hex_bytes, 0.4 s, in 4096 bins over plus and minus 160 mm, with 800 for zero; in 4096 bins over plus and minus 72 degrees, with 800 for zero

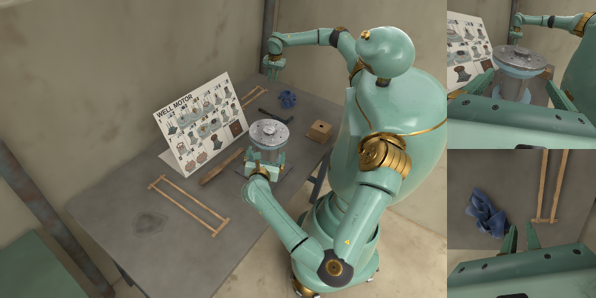R 255 848 1392, 1 100 -1, -90 1 44, 19. L 146 753 738, 27 14 95, 96 0 -27, 108. Base. Camera 952, -1 70 71, 100 1 0

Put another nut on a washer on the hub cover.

6DF9AEA5A80480172FD3B80080080080080080003E800800800
